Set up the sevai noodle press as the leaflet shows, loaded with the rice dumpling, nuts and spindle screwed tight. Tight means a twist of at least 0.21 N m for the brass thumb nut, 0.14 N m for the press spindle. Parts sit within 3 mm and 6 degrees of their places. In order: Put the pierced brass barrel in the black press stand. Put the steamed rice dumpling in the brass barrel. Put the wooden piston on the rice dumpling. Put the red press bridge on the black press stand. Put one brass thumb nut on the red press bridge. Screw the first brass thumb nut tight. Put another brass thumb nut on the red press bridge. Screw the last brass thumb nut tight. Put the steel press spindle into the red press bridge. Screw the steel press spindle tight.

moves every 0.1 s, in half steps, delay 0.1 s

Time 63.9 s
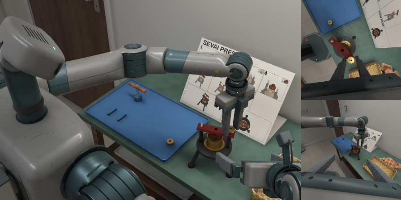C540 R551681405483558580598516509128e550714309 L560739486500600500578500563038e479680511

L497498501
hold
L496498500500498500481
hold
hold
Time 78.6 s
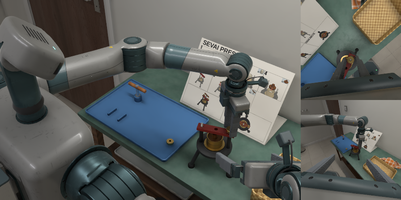C540 R551681405483558580598516509128e550714309 L559739485500600500528500404038e478674512

hold
L498496499500498500481
hold
hold
hold
L498496499501524498500
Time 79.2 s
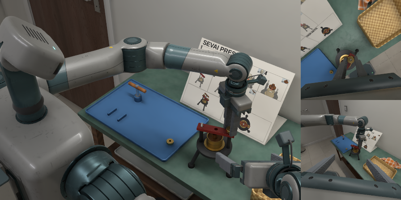C540 R551681405483558580598516509128e550714309 L559739486499600500535500406029e478675512

L498496499501564498500
L498496499500602500500
L498496499500622500500
L498496499500628500500
L496496499498630499500
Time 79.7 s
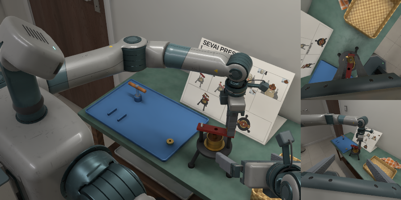C540 R551681405483558580598516509128e550714309 L559739486499600500488500401029e479674512

L497496497498630499500
L497496497498630499500
L497496497498630499500
L497496497498630499500e504502495
L497496497500628500500
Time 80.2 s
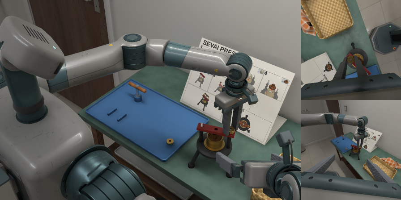C540 R551681405483558580598517509128e550714309 L560739486500600500412500453029e478672513

L495496496500628500500
L495496496500630500500
L495496496499630502500
L495496496499630502500
L495496496499630502500
